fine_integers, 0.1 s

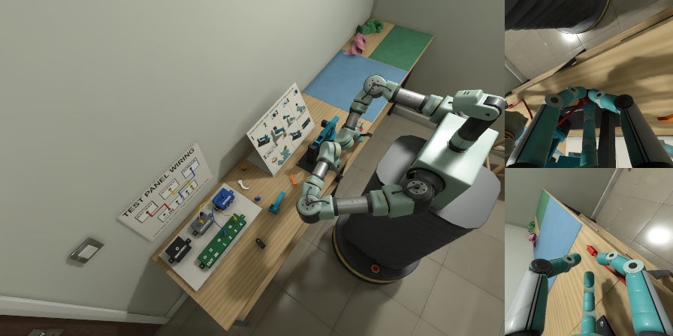R 411 -190 867, 1 -85 -53, 0 53 -85, 28, tips 0 -22 146, 19 11 147, -19 11 146. L 404 122 882, 3 -26 -97, -8 96 -26, 8, tips 0 8 147, 12 -6 149, -14 -7 149. Base. Camera 151 836 2069, 41 -34 -85, -76 -65 -10
41063,-18987,86688,-83,27403,-15192,2784,0,-2216,14642,1881,1110,14678,-1873,1106,14649,40364,12249,88241,-1342,30960,-4054,847,0,811,14660,1180,-618,14882,-1364,-688,14900,0,0,0

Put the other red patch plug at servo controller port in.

40986,-20185,86180,-329,27328,-15167,2791,0,-2164,14699,1906,1137,14690,-1901,1151,14708,40358,12232,88244,-1340,30962,-4056,0,0,756,14698,703,-571,14685,-912,-653,14752,-2,-5,0
